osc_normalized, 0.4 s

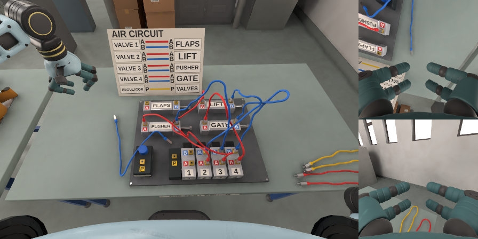R 277 -621 1065, 48 -87 0, -87 -48 0, 26, tips 18 -21 109, 19 21 109, -19 21 109, -19 -21 109. L 503 321 1068, 0 0 -100, -35 93 0, 26, tips 19 21 109, 19 -22 109, -19 -21 109, -19 21 109. Base. Head 0 57. Camera 122 -2 1478, 54 0 -84, 0 -100 0

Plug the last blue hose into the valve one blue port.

[0.000, -0.002, -0.001, 0.000, 0.000, 0.000, 0.53, 0.000, 0.000, 0.000, 0.000, 0.000, 0.000, 0.000, 0.000, 0.000, 0.000, 0.000, 0.000, 0.000, -0.002, 0.001, 0.000, 0.000, 0.000, 0.52, 0.000, 0.000, 0.000, 0.000, 0.000, 0.000, 0.000, 0.000, 0.000, 0.000, 0.000, 0.000, 0.074, -0.322, -0.003, 0.000, 0.000]
